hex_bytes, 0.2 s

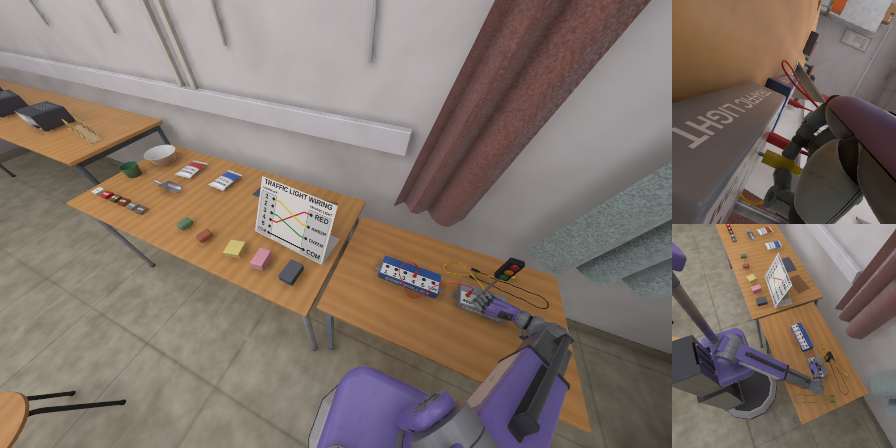R 573 856 382, -6 33 94, -100 -1 -6, 0, tips 18 36 104, 19 58 103, 7 31 75, -8 29 69, -16 30 59. Base. Head 23 49. Camera 927, 0 75 66, 100 0 0

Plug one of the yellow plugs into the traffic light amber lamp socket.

814805806800800800FFC8008008008008008008018007EF8018017EE800800800800800800800800
